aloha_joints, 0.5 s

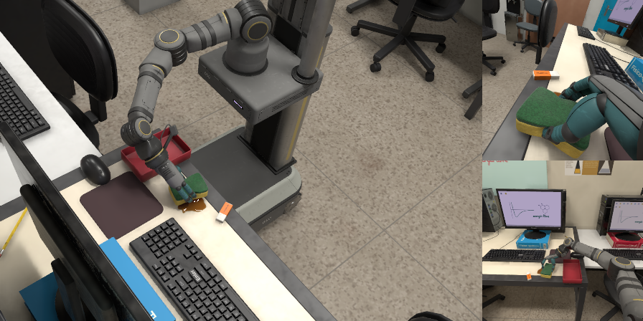R joints 21 98 88 65 -50 66 -33, 484 273 23, -48 18 -86, 26 96 5, 44, tips 12 10 104, 18 66 106, 4 66 105. Torso joints 481. Camera 1035 928 1218, -48 -42 -77, -76 64 12
[0.362, 1.714, 1.538, 1.138, -0.868, 1.150, -0.573, 0.54, 0.012, 0.010, 0.104, 0.018, 0.066, 0.106, 0.004, 0.066, 0.105, 0.481]

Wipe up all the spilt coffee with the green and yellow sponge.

[0.175, 1.709, 1.543, 0.944, -0.846, 1.143, -0.594, 0.35, 0.012, 0.016, 0.104, 0.018, 0.063, 0.106, 0.004, 0.064, 0.105, 0.481]
